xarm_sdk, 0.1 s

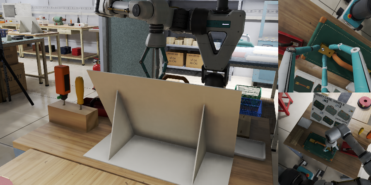R 400 -183 917, -2 0 -100, -6 100 0, 29, tips 0 -21 198, 19 11 199, -17 10 199. Camera 1371 243 1222, -84 -43 -32, -46 89 1
arm.set_servo_cartesian([400.0, -182.8, 916.7, 180.0, -0.9, -176.6])
arm.set_gripper_position(140)
arm.move_thumb(0.0, -21.2, 198.4)
arm.move_index(18.9, 11.0, 199.1)
arm.move_middle(-16.7, 10.0, 198.9)

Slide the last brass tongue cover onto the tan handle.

arm.set_servo_cartesian([400.5, -183.0, 915.5, 180.0, -0.9, -176.6])
arm.set_gripper_position(67)
arm.move_thumb(0.0, -13.2, 196.4)
arm.move_index(0.9, 3.9, 193.2)
arm.move_middle(0.2, 3.8, 193.0)
